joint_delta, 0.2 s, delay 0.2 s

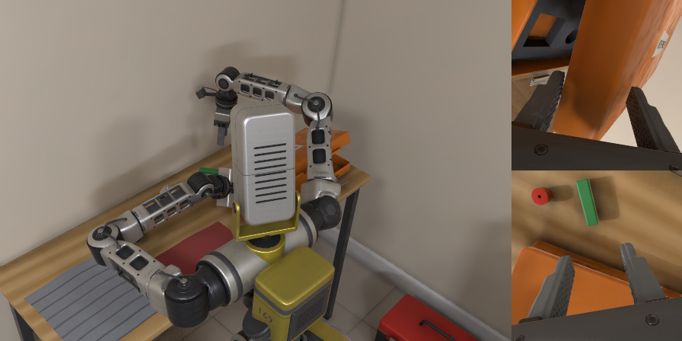R joints -46 142 48 73 126 -87 -16, 517 -289 169, 5 4 -100, 62 -79 -1, 46. L joints 81 7 -79 107 -101 40 -56, 309 -224 120, -7 -88 -47, 44 -45 78, 61. Torso joints 230. Base. Camera -605 719 1208, 55 -57 -61, -69 -72 6

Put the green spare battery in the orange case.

R424544488494488560520500 L500500501499501500501499 B500500500
